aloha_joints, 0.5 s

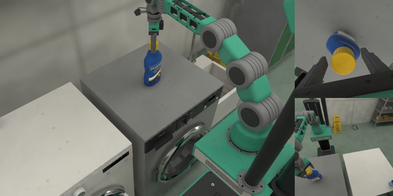R joints 4 41 13 42 1 84 128, 679 -50 246, 0 0 -100, 73 -68 0, 79. Torso joints 591. Camera -147 736 1074, 51 -46 -73, -66 -75 1
[0.078, 0.707, 0.234, 0.735, 0.017, 1.469, 2.226, 0.72, 0.591]

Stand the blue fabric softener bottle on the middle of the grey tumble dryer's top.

[0.078, 0.711, 0.207, 0.712, 0.024, 1.517, 2.219, 0.92, 0.591]
